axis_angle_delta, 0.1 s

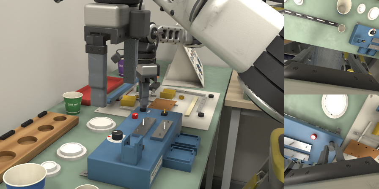R 406 -90 916, -3 0 -100, 56 -83 -2, 21. L 302 393 1112, 0 0 -100, 0 -100 0, 110. Base. Camera 122 837 1261, 28 -90 -32, -95 -31 4

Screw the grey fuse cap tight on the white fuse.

right rotation: -0.02 0.00 -1.00 20.2; gripper: 1.8
left position: 0.0 0.0 0.0
base: 0.0 0.0 0.0
